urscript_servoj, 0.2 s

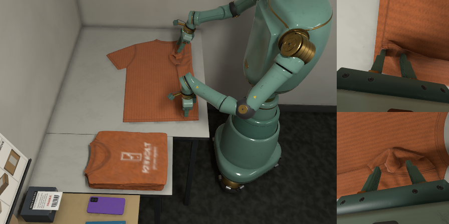R joints 20 41 -28 109 62 -99 64, 469 -292 88, 38 -1 -92, 0 -100 1, 60. L joints 38 22 -49 84 77 -114 79, 460 162 25, -1 -1 -100, 1 -100 1, 34. Torso joints 395. Base. Camera 617 1228 1255, -4 -65 -76, -100 4 2
servoj([0.3568, 0.7069, -0.4868, 1.9062, 1.0764, -1.7350, 1.1182]) # right
rq_move(115) # right
servoj([0.6715, 0.3843, -0.8478, 1.4702, 1.3453, -1.9969, 1.3821]) # left
rq_move(175) # left
set_torso([0.395])
set_base([0.000, 0.000, 0.0000])

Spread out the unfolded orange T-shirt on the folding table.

servoj([0.3038, 0.7194, -0.4810, 1.9415, 0.9997, -1.6654, 1.1101]) # right
servoj([0.7098, 0.3500, -0.8425, 1.3732, 1.3206, -1.9567, 1.3153]) # left
